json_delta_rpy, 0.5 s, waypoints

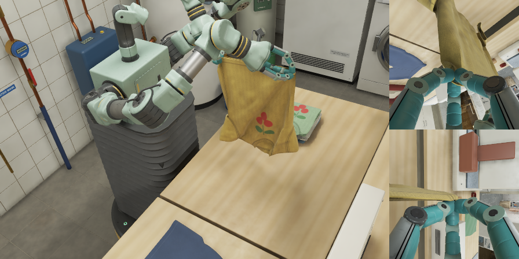R 657 15 1262, 72 42 -55, 69 -45 57, 0, tips 0 -6 147, 6 4 145, -7 1 148. L 392 50 1221, 56 -18 -81, 29 96 -1, 1, tips 0 9 148, 7 -4 148, -7 -4 148. Base. Camera 1013 -897 1900, -47 59 -65, 83 56 -9

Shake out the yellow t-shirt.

{"right": {"position": {"x": 5.2, "y": 11.8, "z": -2.8}, "rotation": {"roll": 11.1, "pitch": 6.4, "yaw": -6.2}, "grip": 0.24, "thumb": {"thumb_x": 0.0, "thumb_y": 26.4, "thumb_z": -18.3}, "index": {"index_x": -28.7, "index_y": -16.8, "index_z": -24.5}, "middle": {"middle_x": 32.4, "middle_y": -15.9, "middle_z": -29.0}}, "left": {"position": {"x": -1.7, "y": 2.9, "z": 33.1}, "rotation": {"roll": 0.9, "pitch": 2.1, "yaw": 3.2}, "grip": 0.28, "thumb": {"thumb_x": 0.0, "thumb_y": -29.0, "thumb_z": -19.7}, "index": {"index_x": -34.3, "index_y": 19.7, "index_z": -31.6}, "middle": {"middle_x": 34.1, "middle_y": 20.0, "middle_z": -30.5}}, "base": {"forward": 0.0, "left": -0.1, "turn_left": 0.0}}
